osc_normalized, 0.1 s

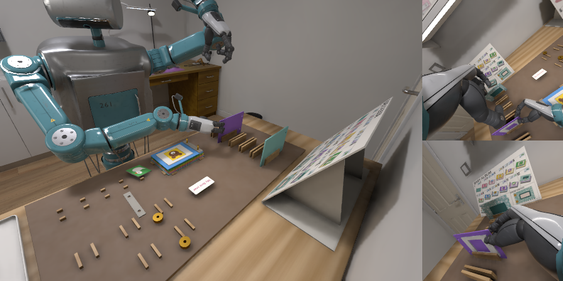R 542 239 896, 0 95 -31, 100 0 1, 2, tips 15 39 126, 21 56 126, 4 55 127. L 546 198 1132, 1 -3 -100, -100 -1 -1, 35, tips 16 -12 111, 16 -81 112, 6 -44 74. Base. Camera 987 -276 1230, -59 62 -52, 71 70 4

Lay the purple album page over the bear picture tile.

[0.000, 0.000, 0.000, 0.000, 0.000, 0.000, 1.00, 0.006, 0.063, -0.016, -0.005, -0.008, -0.009, 0.006, -0.024, -0.003, 0.000, 0.000, 0.000, 0.000, 0.000, 0.000, 0.27, 0.000, 0.000, 0.000, 0.000, 0.000, 0.000, 0.000, 0.000, 0.000, 0.000, 0.000, 0.000]
